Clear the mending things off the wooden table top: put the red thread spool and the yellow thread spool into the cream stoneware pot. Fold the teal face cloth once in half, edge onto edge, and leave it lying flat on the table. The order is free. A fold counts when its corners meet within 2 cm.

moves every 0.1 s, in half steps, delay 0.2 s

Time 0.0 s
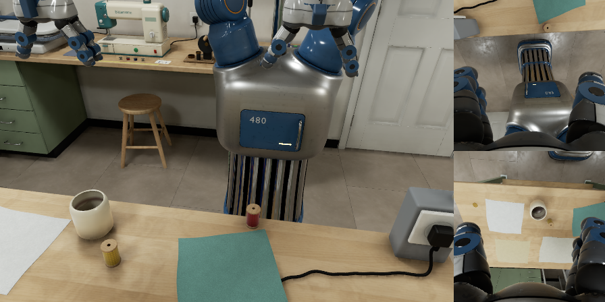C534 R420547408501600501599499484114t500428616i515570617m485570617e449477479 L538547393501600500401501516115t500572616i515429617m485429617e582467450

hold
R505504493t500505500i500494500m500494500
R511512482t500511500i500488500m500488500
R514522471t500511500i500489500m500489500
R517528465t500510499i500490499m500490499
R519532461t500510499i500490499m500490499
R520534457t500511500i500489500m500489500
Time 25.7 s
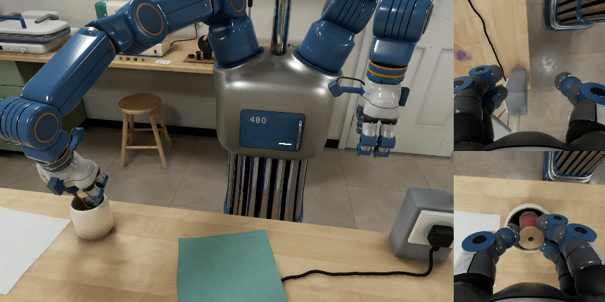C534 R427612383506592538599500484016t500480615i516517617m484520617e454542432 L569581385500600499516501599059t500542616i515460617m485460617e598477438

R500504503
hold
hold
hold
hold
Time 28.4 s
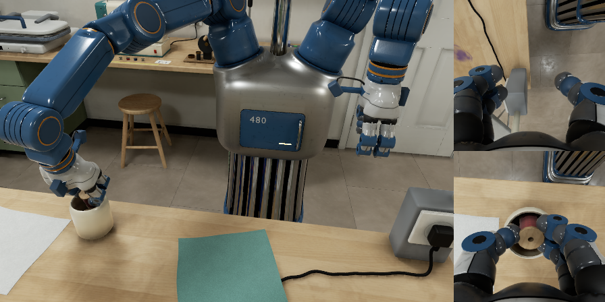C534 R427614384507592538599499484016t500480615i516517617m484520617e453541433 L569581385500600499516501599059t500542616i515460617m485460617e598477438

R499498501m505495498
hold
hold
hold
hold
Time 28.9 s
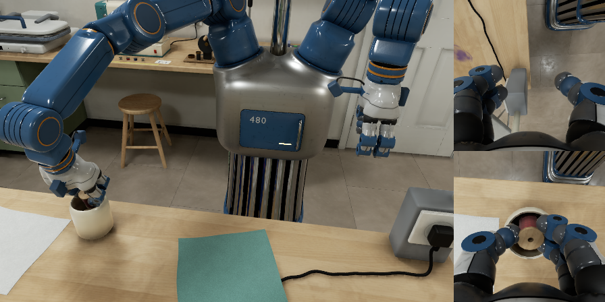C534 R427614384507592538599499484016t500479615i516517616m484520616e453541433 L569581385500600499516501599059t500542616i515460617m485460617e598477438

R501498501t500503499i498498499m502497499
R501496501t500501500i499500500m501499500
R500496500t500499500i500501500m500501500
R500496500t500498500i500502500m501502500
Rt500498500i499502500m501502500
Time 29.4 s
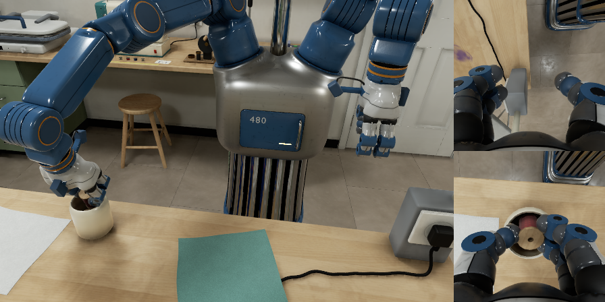C534 R427614384507592538599499484017t500479615i516518617m484520617e452541433 L569581385500600499516501599059t500542616i515460617m485460617e598477438

Rt500497500i499503500m501503500
R500498503t500492500i499510500m501509500
Rt500487500i500515500m501514500
Ri500514500
R500500500t500492500
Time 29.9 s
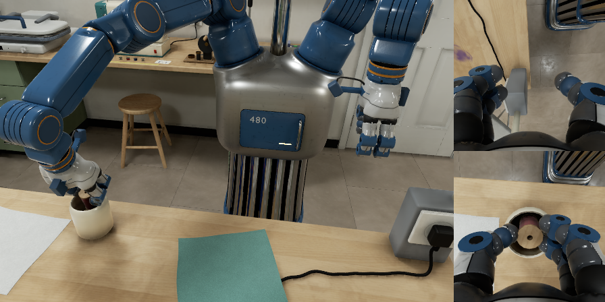C534 R427614384507592538599499484025t500475616i516522617m484524617e452541433 L569581385500600499516501599059t500542616i515460617m485460617e598477438

hold
hold
R501492501t500502500i500498501m499499501 L494502500t500497500i500502500m500502500
R501484501i500499500m499500500 L490506498500498500500t500495500i500504500m500504500
R500480500t500505499i500497500m500497500 L485508498t500495500
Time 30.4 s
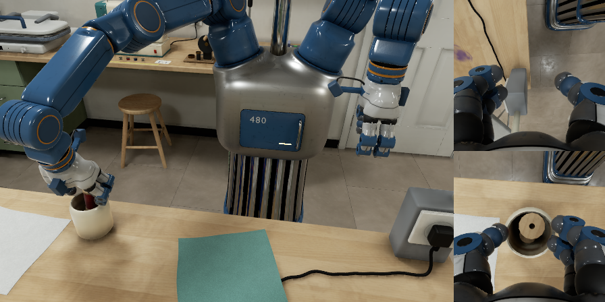C534 R427614384507592538599499484049t500463616i516535617m485534617e452541433 L569581385500600499516501599059t500542616i515460617m485460617e598477438

R500480500t500508498i500494499m500494499 L482508498500498500500t500495500i500504500m500504500
R500478500t500501500i500499500m500499500 L483508496t500496500i500504500m500504500
R501474501t500498501 L482510495500498500500t500498499i500501500m500501500
R504472499499494499500 L479512495500496500500t500493498i500505499m500505499
R507474496497486497500 L479512495t500499500i500500501m500500501
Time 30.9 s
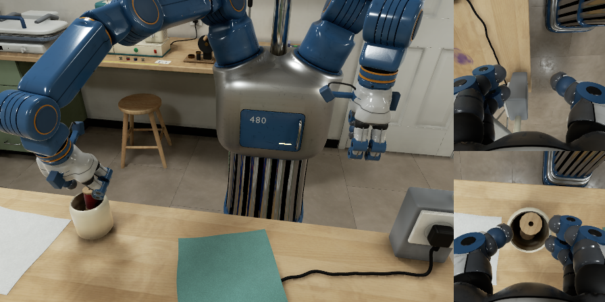C534 R427609384507592538599499484039t500469615i516531617m485531617e452537433 L565584384500600500514500599049t500536616i515464617m485464617e595478435

R513474496497480497500 L478512493499496501500t500495499i500504499m500504499
R520476495497478497500 L478512493t500502501i500501501m500501501
R526484493496476496500 L476514495500496500500
R529492490494474497500 L475516493
R530500489494474497500 L475516493500496500500
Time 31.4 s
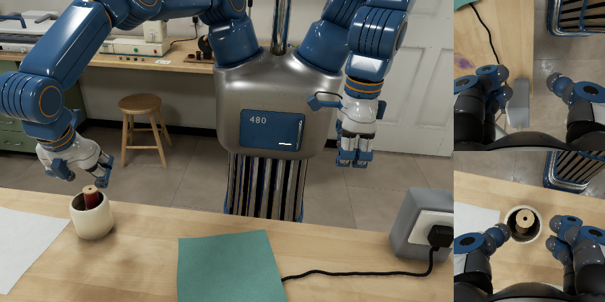C534 R430602383504593537600497498044t500466616i516532617m485533617e452528434 L559587382500600499511501599042t500532615i515468617m485467617e591481431

R533502489495474494500 L475516493
R537502488495472494500 L473518494499496499500
R536502486496472496500 L473518494499496499500
R535506487496472496500 L473520494500496500500
R537506488495470494500 L472522493499496501500
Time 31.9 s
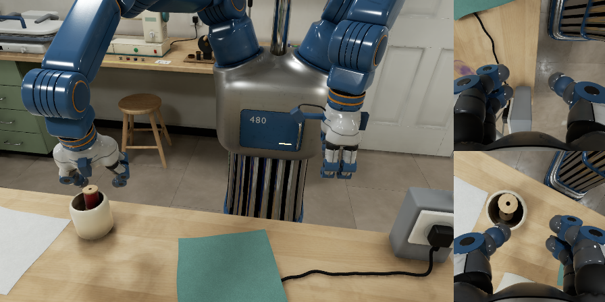C534 R440601380499595532597493524044t500466616i516532617m485533617e454522434 L551592380501600499507501600044t500534616i515467618m485467618e585485427

R537504488493470495500 L472522493499496501500
R537506490493472495500 L472522493500496500500
R537504490495470494500 L471522494500496500500
R539502489495470494500 L471522494500496500500
R537504488493470495500 L472520493500496500500
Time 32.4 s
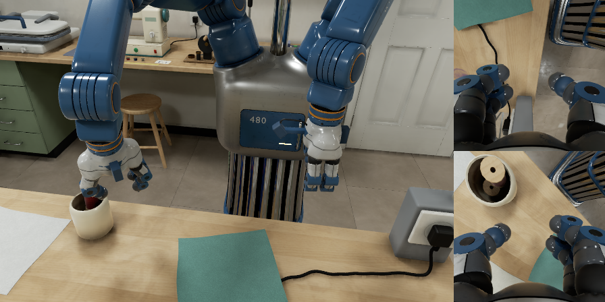C534 R450603376495596526586491551044t500466616i516532617m485533617e456519434 L544598378501600499503501600044t500534616i515467618m485467618e578490423

R537508488496470496500 L475520493499494501500
R539510489496470496500 L473520494499494501500
R537512490495470494500 L472520496
R536512489495470494500 L473522494500496500500
R534514490493472495500 L475522493
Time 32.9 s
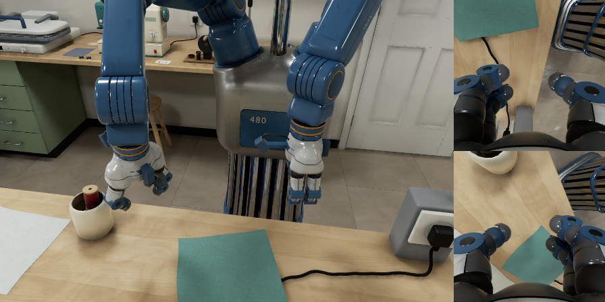C534 R461605373492598520566490574044t500466616i516532617m485533617e459518433 L536604376500600499498501600044t500534616i515467618m485467618e572496420

R534514490493472495500 L475520493499496499500
R533514492495472494500 L473520494499496499500
R530516492495472494500 L473520494500496500500
R530516492496472496500 L476520495499496501500
R529518493496474496500 L478522496499496501500
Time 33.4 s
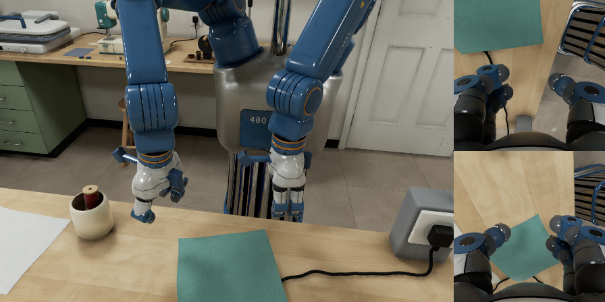C534 R471609370493599512540492591044t500466616i516532617m485533617e461519431 L528611374501600499494501600044t500534616i515467618m485467618e563504417

R526520493494476497500 L480524496500496500500
R522522494494476497500 L483524496500496500500
R520522495496476496500 L486524497500496500500
R517522498496478496500 L490524498
R513524499496478496500 L493522498499496501500
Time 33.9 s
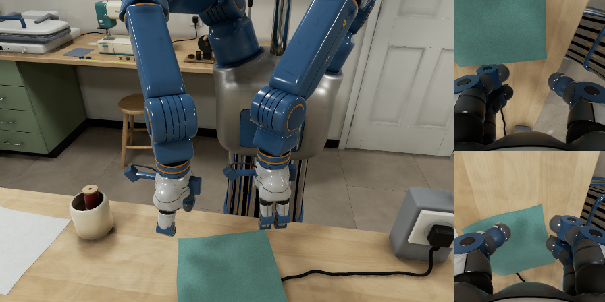C534 R478615368494600506518495598044t500466616i516532617m485533617e462522430 L522617373501600499490501600044t500534616i515467618m485467618e559509416

R510524499496480496500 L494522500
R507522499496482496500 L493522498500498500500
R506522500496484498500 L496522498500498500500
R503522500497488500500 L497518500
R503518500499494499500 L499516501500498500500
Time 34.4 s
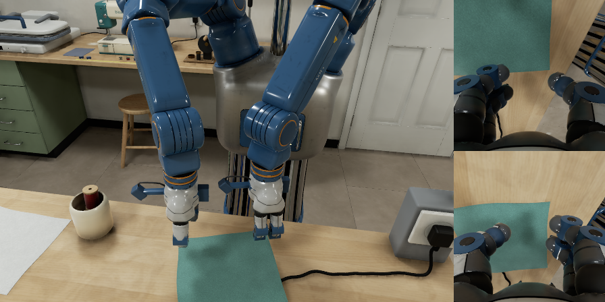C534 R481621368498600502497498600044t500466616i516532617m485533617e462526429 L520624372501600499488501599044t500534616i515467618m485467618e556515415

R500514500 L500514500
R499508501 L500508500500498500500
hold
hold
hold
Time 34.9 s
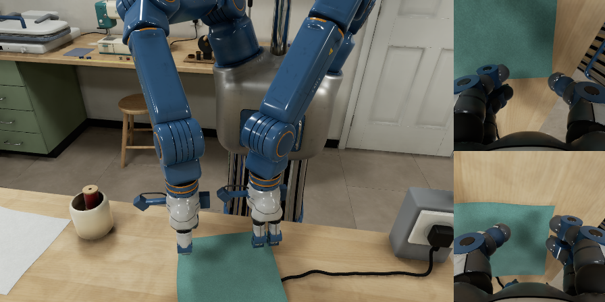C534 R481626368498600501492499600044t500466616i516532617m485533617e462529429 L520628372501600499486501599044t500534616i515467618m485467618e555518414

hold
R500506500 L500504500
R503512500 L500510500
R503516500 L501516499
R503518500 L503518500
R503520500 L501518501
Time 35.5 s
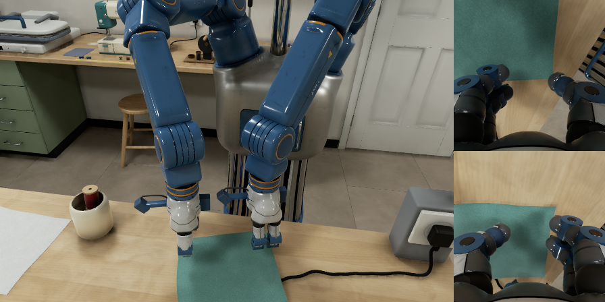C534 R481628367498600501492499600044t500466616i516532617m485533617e462530428 L520630372501600499486501599044t500534616i515467618m485467618e555519414

R501520499500498500500 L501518501
R501518499 L503516500497500500500
R501514501 L503512500
R500506500 L501506501
R500502500
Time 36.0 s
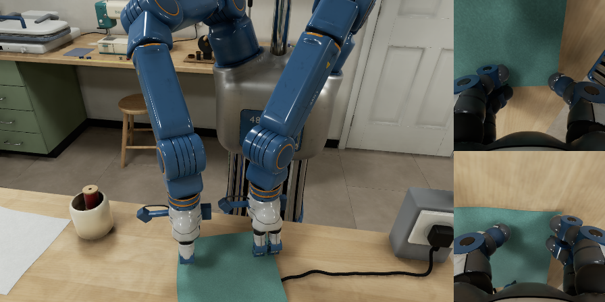C534 R482633367498600501491499600044t500466616i516532617m485533617e463535427 L520635372501600498486502599044t500534616i515467618m485467618e554523413

L499500501
hold
hold
L500498500
hold
L500496500
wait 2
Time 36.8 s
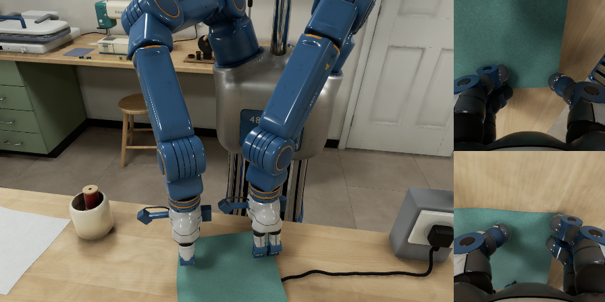C534 R482634367498600501491499600044t500466616i516532617m485533617e463536427 L520635372501600498486502599044t500534616i515467618m485467618e554524413

hold
L501502501
R501502501 L501504501
R501506501 L500506500
R500506500 L500504500
R500506500 L500504500
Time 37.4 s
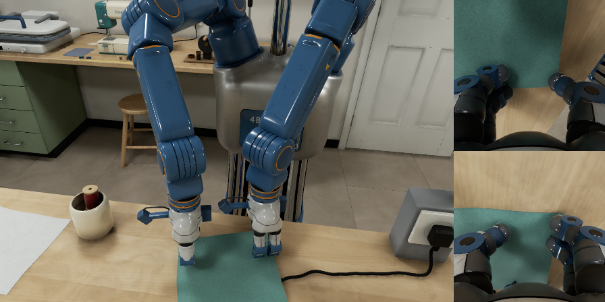C534 R482634367498600501491499600044t500466616i516532617m485533617e463536427 L520636372501600498486502599044t500534616i515467618m485467618e554524413

R499506501 L501504501
R500506503 L501506501
R500506503 L500506500
Rt500499500 L500508500
hold
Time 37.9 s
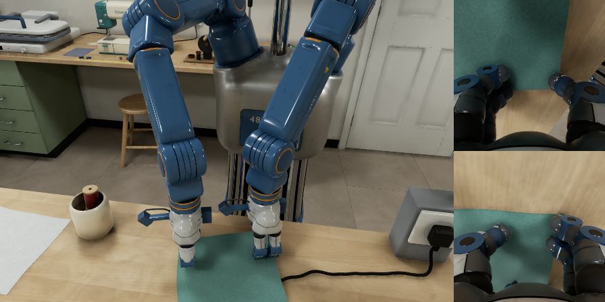C534 R482635367498600500491500600043t500466616i516532617m485533617e464537427 L520637372501600498486502599044t500534616i515467618m485467618e554525413

L499506501
Rm500500501
R499506501 Li500499499m500499499
Rt500499501
Rm500501501
hold
L500506500500500500500i500500501m500500501
hold
Rt500498501 Lt500500501
Rt500505500i500496500m500495500 Lt500496500i500504500m500504500
L500506500501500499500t500495500i500505500m500505500
Rt500505500i500496500m500495500 L500506500503500500500i500505500m500505500
Rt500505500i500496500m500495500 Lt500495500i500505500m500505500
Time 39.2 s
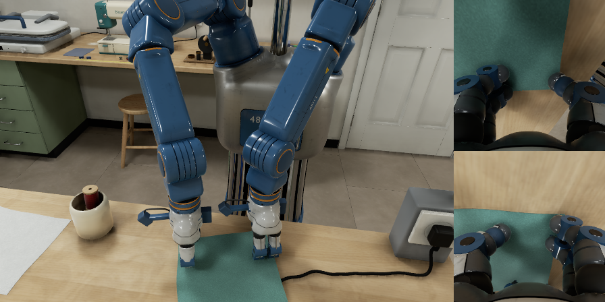C534 R482635367498600500491500600041t500467616i516531617m485531618e464537427 L520637372501600499486501599042t500533616i515468617m485469617e554526413

Rt500505500i500496500m500495500 Lt500495500i500505500m500505500
Rt500505500i500496500m500495500 Lt500495500i500505500m500505500
Rt500505500i500496500m500494500 Lt500495500i500505500m500505500
R500506503t500500499i500495500 L501508501t500495500i500506500m500506500
Rt500500499m500498499 Lt500495500i500506500m500506500
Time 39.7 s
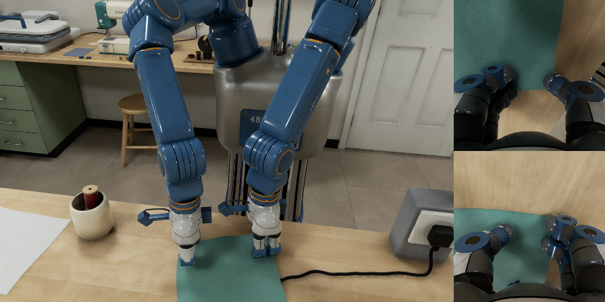C534 R482635367498600500491500600031t500472616i516526617m485526618e464537427 L520637371501600499486501599031t500528616i515473618m485474618e554526413

Ri500495500 L501508504t500494500i500506500m500506500
Ri500495500 Lt500494499i500507499m500507499
Ri500495500 L501508504t500494499i500507499m500507499
Ri500495500 L501508504t500498499i500502499m500507499
Ri500495500m500499500 L501506504m500507500
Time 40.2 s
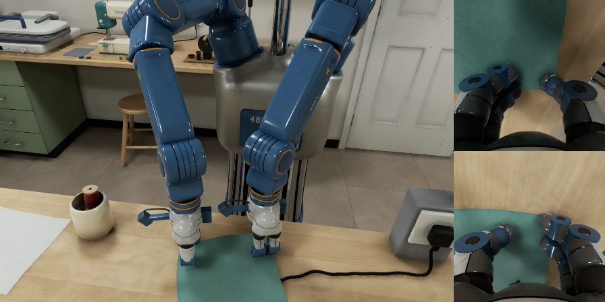C534 R482635367498600500491499600027t500472616i516520617m485525618e464537427 L520637371500600499486501599021t500522617i515478619m484480618e554526413

Rt500499501i500495500 Lm500507502
R499506501i500493503 Lt500498499i500503499
Ri500493502 Lt500495498i500504498m500502497
Rt500501500i500494501 Lt500493497i500506498m500503495
Rt500504499i500498498m500497499 Lt500492497m500503495
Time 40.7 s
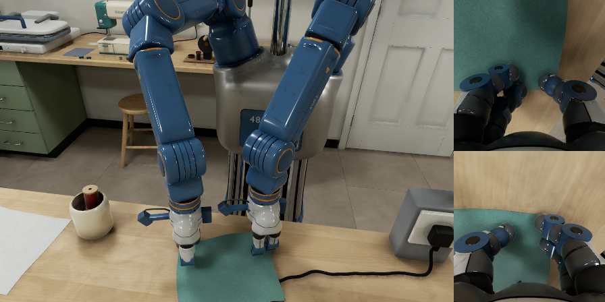C534 R482635367498600500491499600025t500472616i515514619m485525618e464537427 L520636371501600499486501599016t500522616i515479618m484487620e554525413

R500508500t500506497i500497497m500495498 Li500504499
Rt500507497i500496497m500494498
R500506500t500505498i500496498
L500500500m500501500
R500500500500500500500 Lt500502503i500499502m500498504
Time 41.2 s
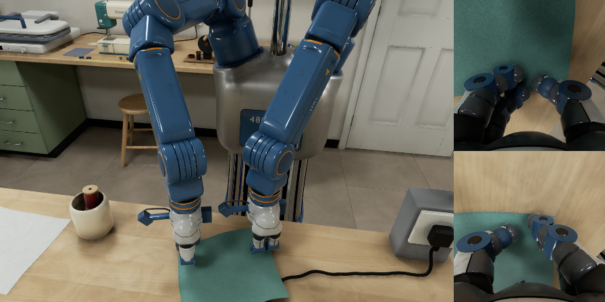C534 R482635367498600501491499600014t500476614i515505618m485521616e464537427 L520637372501600500486501599004t500514614i515485616m485491615e554526413

Rt500501500 Lt500500503i500502502m500502505
Lt500499502i500503503m500503503
Lt500496501i500505503
Rm500499500 Lt500495500i500506501
Lt500495500i501505500m500501500
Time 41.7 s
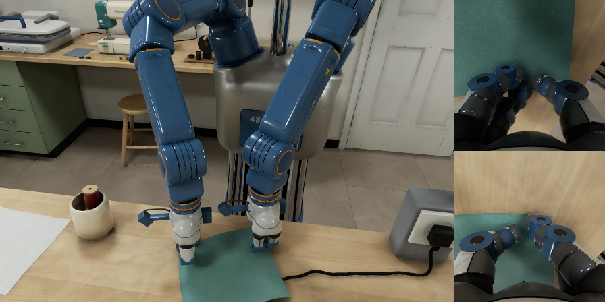C534 R482636367498600501491499600009t500479613i515504617m485518616e464537427 L520637372501600500486501599001t500514616i515487618m484494618e554526413

Rt500499503i500503502m500500502 Lt500494500
Rt500500502i500502501m500499502 Lt500494500
Rt500501502m500498502 Li501502499
Rt500504500i500498499m500496500
R500500500t500504500m500494501 Lm500498501
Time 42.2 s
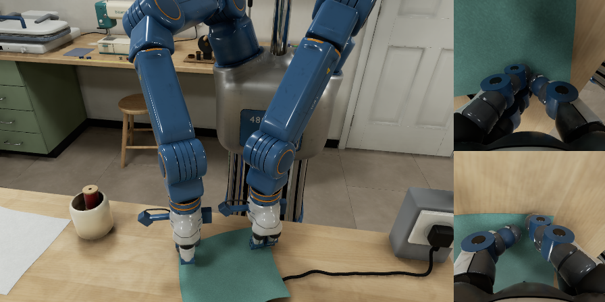C534 R482635367498600501491499600009t500479615i515504618m485518617e464537427 L520637371500600499486501599000t500508617i515493619m485493619e554525413

R500496500t500505500m500493503 Li501500500
R501490499t500505500m500493502 Lt500495497m501500500
R502486496500498500500t500505500m500493499 Lt500493496i501502499m500503499
R503484492t500505500m500493497 Lt500492495i501504498m500504498
R509488486t500505500m500495498
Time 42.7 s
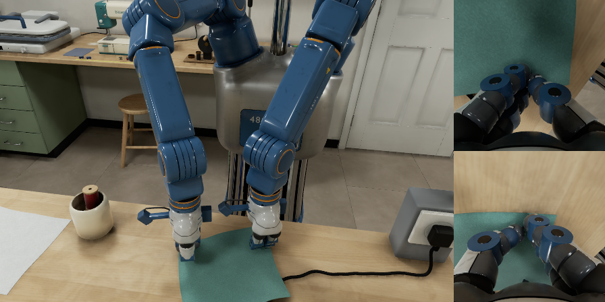C534 R482634367498600501491499600001t500484616i515503617m485513621e464536427 L520637371500600499486501599000t500506617i515492619m484492619e554525413

R512492484500498500500t500505500
R514496482t500501499i500502501m500501501
R514500482499498499500t500503498i499500500m500499500
R512504484t500505496i500497498m500496498
R509508486
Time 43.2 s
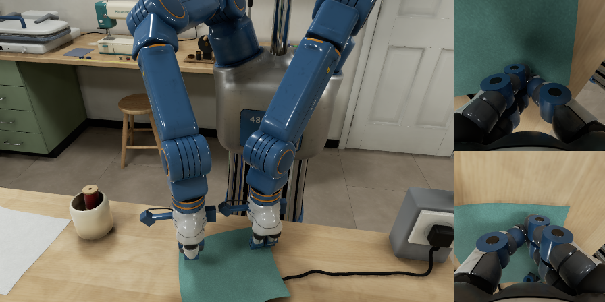C534 R485632363498600501489499599000t500489616i515503617m485507619e467537426 L520637371500600499486501599000t500504616i515492619m484493619e554525413

R506508489t500505497
R503508492500498500500
R502506496t500502499i499501501m500499500
R501502499m500501500
Ri499502501
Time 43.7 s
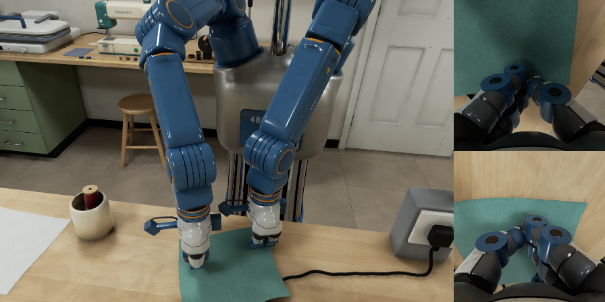C534 R487633360499600501488499599000t500491615i516501616m485505618e470541424 L520637371500600499486501599000t500504616i515492619m484493619e554525413

Rm500501500
Rt500503499i499500500m500501500
Rm500501500
hold
Rt500502499i499501500m500502501
Ri499501501
hold
Rt500501500
Ri499501501m500502501
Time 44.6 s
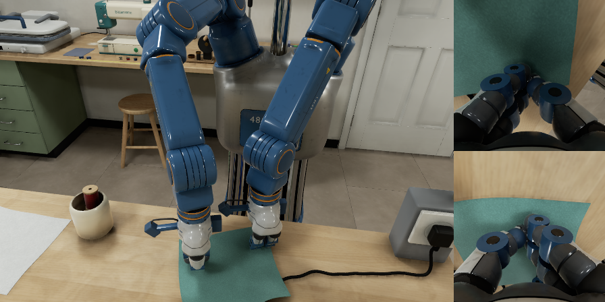C534 R487634360499600500488499599000t500491615i516503617m484504618e470541424 L520637371500600499486501599000t500504616i515492619m484493619e554525413

hold
Rt500500501i499501501
hold
Rt500505497i499497498m501496498
Rt500506496i499495497m501495497
Rt500503498i499498499m500498499
Ri499498499m500498499
Rt500504497i499496498m500496498
Rm501496498
Rt500502499i499498499m501498499
Rt500498501i499502501m501502501
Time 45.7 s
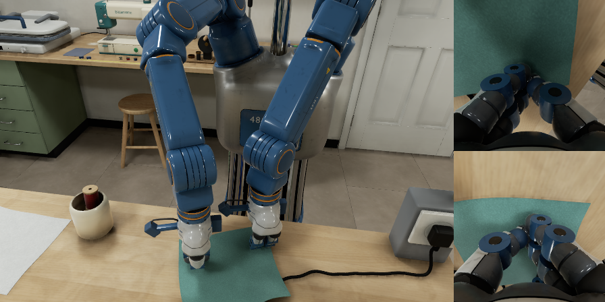C534 R487634360499600500488499599000t500493615i516504618m484505618e470541424 L520637371500600499486501599000t500504616i515492619m484493619e554525413

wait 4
Rt500505497i499496498m500496498
hold
Rt500500501i499501500m500501500
Rt500499501
hold
Rt500501499i499501500m501501500
hold
hold
Rt500501500
hold
hold
Rt500500499i499502501m501502501
Rt500500499
Rt500500499
Rt500501500
hold
hold
Rt500500501
Rt500499500
Rt500500499
Rt500500499
R500502500 L500504503
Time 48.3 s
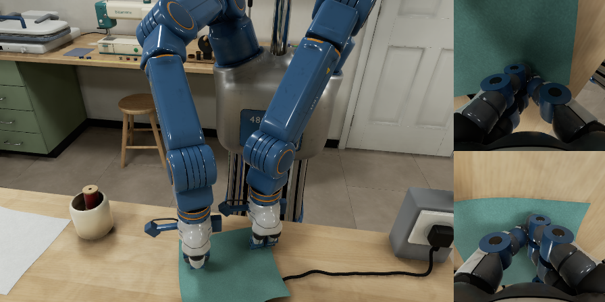C534 R487634360499600500488499599000t500491616i516505618m484505618e470541424 L520637371500600499486501599000t500504616i515492619m484493619e554525413

R500504500
R500504500t500501500
R500504500 L500502503
R500504500 Li500503498
R501504501
R500504503t500506497i499493496m500496498 L500504503
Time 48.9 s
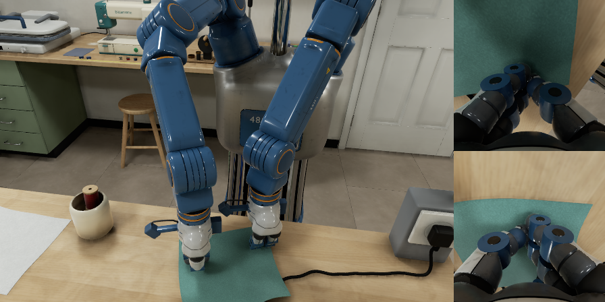C534 R487635359499600500488499599000t500491616i516505618m484505618e471542424 L520637371501600499486501599000t500504616i515492619m484493619e554525413

R500504506500502500500m500496498 L501504504500502500500
R498504510500504500500 L501502507500504500500
R498502513500506500500t500505497i499495497 L501504510501504499500
R498502515500506500500 L501504510501506499500
R498504518500506500500 L502502511500508500500
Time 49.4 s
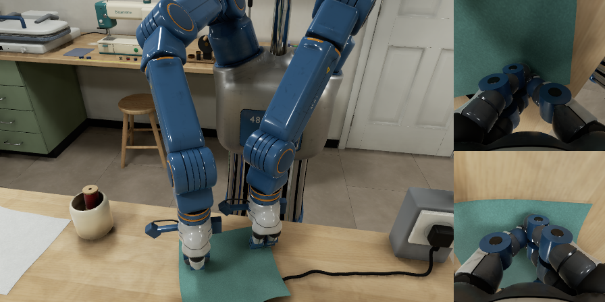C534 R487635360499600500489500599000t500493615i516502617m484503617e470542424 L520637372500600499487501599000t500503616i515492619m484493619e554525413

R499504520501506501500 L502502511500508500500
R498504521501508501500 L502502511501508499500
R498502521500508500500 L501504513501508499500
R497502524500508500500 L502504514500508500500
R499504525500508500500 L502502517500508500500
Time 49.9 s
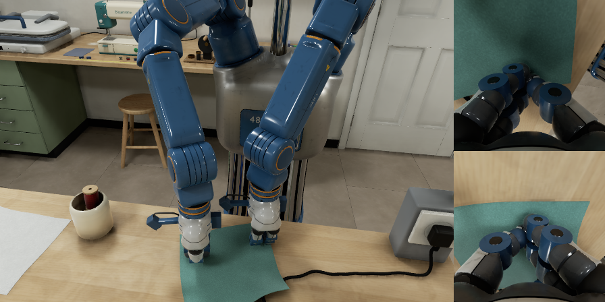C534 R487635365499600500496500600000t500493615i516502617m484502617e467538425 L521637374501600499494501600000t500503616i515492619m484493619e555524413

R499504525500510500500 L501502516501510499500
R497504527503510500500 L502502514501510499500
R497504527503510500500 L502502514501510499500
R499504528500510500500 L501502516500510500500
R497504530500510500500 L499504517501510501500
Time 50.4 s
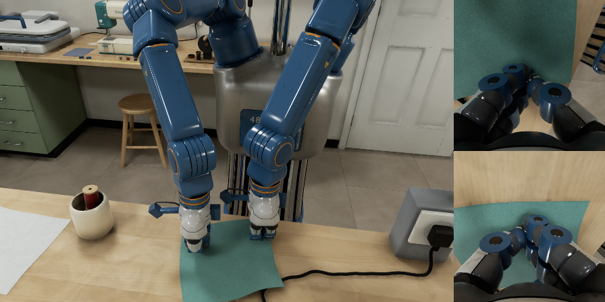C534 R486635371499600500504500600000t500493615i516502617m483502617e464533427 L521637377501600499502501600000t500503615i515492619m484493619e555521413

R497504530501510501500 L501502516501510499500
R499504528501508501500 L501502516501510499500
R499504528500508500500 L501502516500510500500
R499504528501510499500 L501504516500510500500
R497504527503510500500 L501502516501510499500
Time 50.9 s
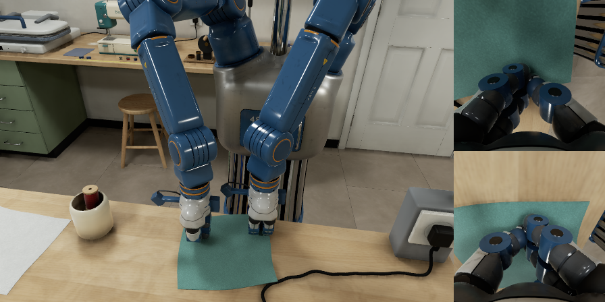C534 R486636378499600500514500599000t500493615i516502617m483502617e462527429 L521637381500600499512501599000t500503615i515492619m484493619e555519414

R499504525501508501500 L501502516501508499500
R499504525501508501500 L501502513500508500500
R499504525500508500500 L501502513500508500500
R500504524500508500500 L501504513501508499500
R499502520501506501500 L501502513501508499500
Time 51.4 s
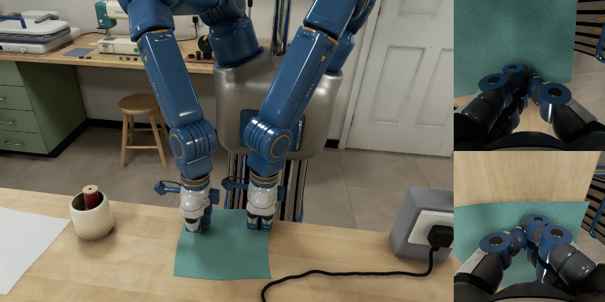C534 R486636384499600501522500598000t500493615i516502617m483502617e462524430 L521637384500600499519501598000t500503615i515492619m484493619e554518415

R498504518501506501500 L499502511500506500500
R499504517 L500504508500506500500
R501502516501504499500 L501502510
R499502511 L500502508501502499500
hold
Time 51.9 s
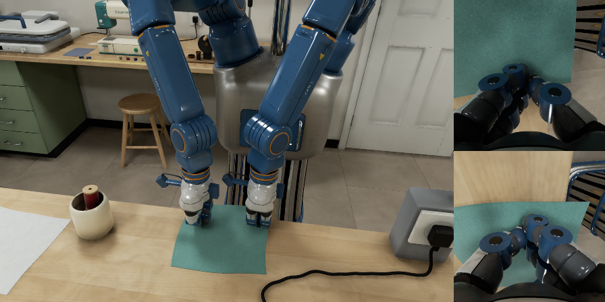C534 R486636389499600500527500596000t500493615i516502617m483502617e462520430 L521637387500600499526501597000t500503615i515492619m484493619e554517415

hold
hold
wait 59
R499496501 L499496501
R500488503 L499488501
R499482501 L500482500
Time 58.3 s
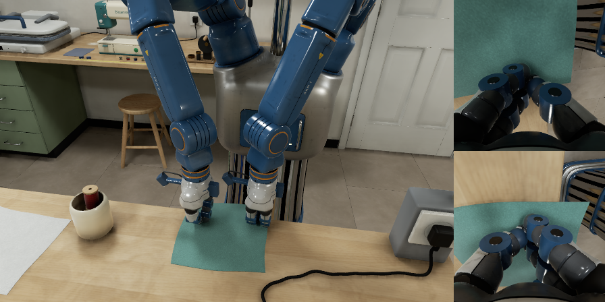C534 R486635390500600501529499596000t500493615i516502617m483502617e462520431 L521637388501600499526501596000t500503615i515492619m484493619e554517415

R499482501 L503480500
R501490501 L501488501
R500496500t500499501i499504502m502504502 Lt500499498i500502499m501501499
R500498500 Lt500501498
Rt500499500 L500498500m501502499
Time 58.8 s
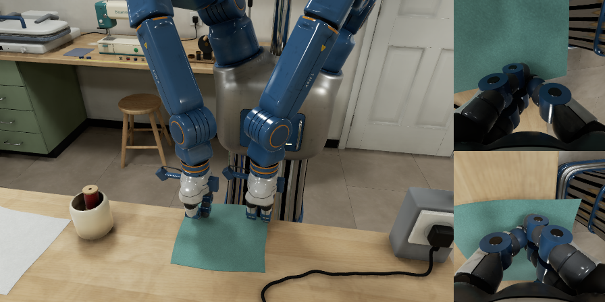C534 R486632390500600501529499596000t500493615i516502617m483503617e461517432 L521633388501600499527500596000t500503615i515492619m484493619e555514416

Rm501502501 Lt500498497i499504499m501503499
Lm501503499
L500500500
Rt500505498i499497499m501496498
Rt500505497
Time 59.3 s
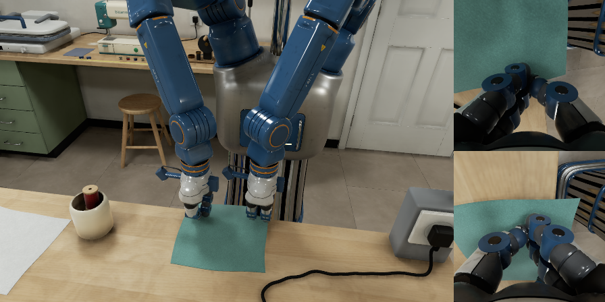C534 R486632390500600501529499596000t500492616i516505618m484506619e461517432 L521633388501600499526500596000t500505614i516493619m484494619e555514416

Rt500500501i499502501m501500500
Rt500499501i499502501 Lt500501500i499500500m501499500
Lt500501500
Lt500499500m501500500
R500494503500506503500t500496501i499504502m501504502 L503494503499502501500t500503501i500494502m501495502
R497484506500514503500t500486502i499516503m501515503 L507486505t500515503i500485502m501484503
R495480507500518500500t500476501i499525500m500525500 L511482506499502501500t500525502i499477500m501474500
R495482507500518500500t500476499i500525498m500525498 L510484508500504500500t500524501i499476498m501474498
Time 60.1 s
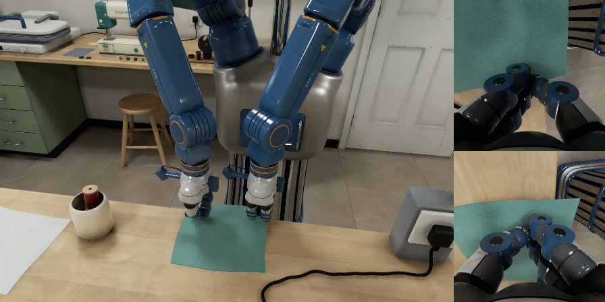C534 R486632390499600501530499595000t500492616i516506619m484506619e462517432 L521633388500600499527501596000t500507615i516493619m484495618e555513416

R493484507500520500500 L505484506500504500500t500515499i500481498
R495486507500522500500t500490498i500513498m500513498 L507486507500504500500t500511498i500486498m500487498
R495488507500522500500i500507499 L508488506500504500500t500506499i500493499
R495490507500522500500 L505488506500504500500i500496499
R497490508500524500500 L505490506500504500500t500502500
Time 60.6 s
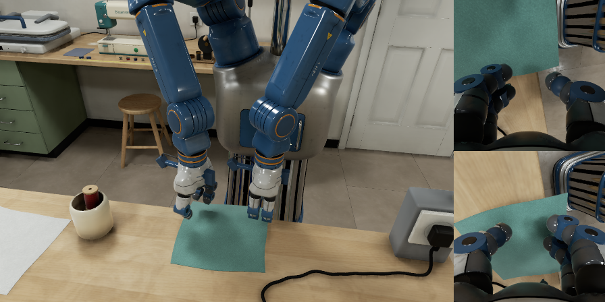C534 R484627392499600501548500588042t500466616i515531618m485531618e462511433 L523628389500600499530501595040t500532616i515469618m485469618e557508417

R497490508500524500500 L505492506500504500500
R497492508500524500500 L505492506500504500500
R497494508500526500500 L505492506499504501500
R495494507497526500500 L505494506497504503500
R494496508494526497500 L505496506497504503500
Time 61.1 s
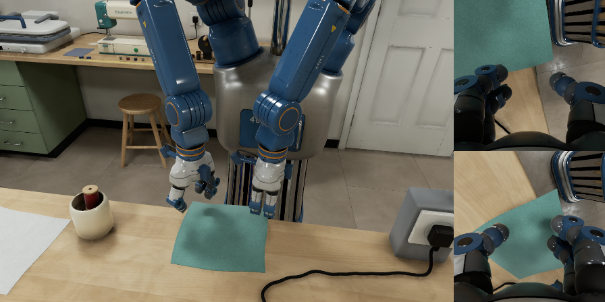C534 R483624394499600501567500574048t500464616i515534618m485535618e463508435 L525626391500600498534502594048t500536616i515466617m485466617e558505418

R495498510493528495500 L505498506496504504500
R498498510493528495500 L504500507493506504500
R498498510493528495500 L504500507493506504500
R497500511493528495500 L505498509494504505500
R497500511492528494500 L508500509493504507500
